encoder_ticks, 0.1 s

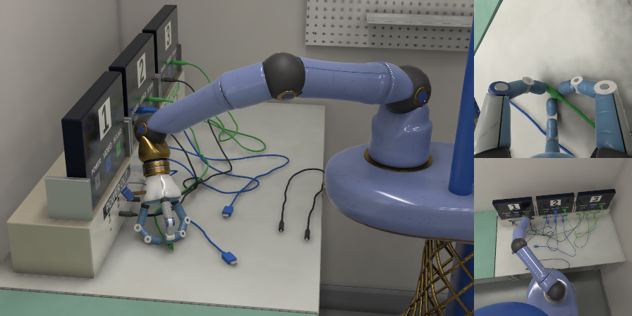R joints -39 72 -46 70 78 81 43, 562 270 805, -22 48 -85, 36 -77 -53, 22, tips 0 -20 133, 17 8 131, -17 7 131. Torso joints 524. Base. Camera 264 1607 1645, 10 -90 -42, -99 -11 1
1604,2863,1528,2848,2933,2965,2536,22,0,-20,133,17,8,131,-17,7,131,524,0,0,2048

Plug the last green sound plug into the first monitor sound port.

1605,2870,1534,2848,2939,2961,2533,16,0,-14,133,13,8,133,-14,8,133,524,0,0,2048
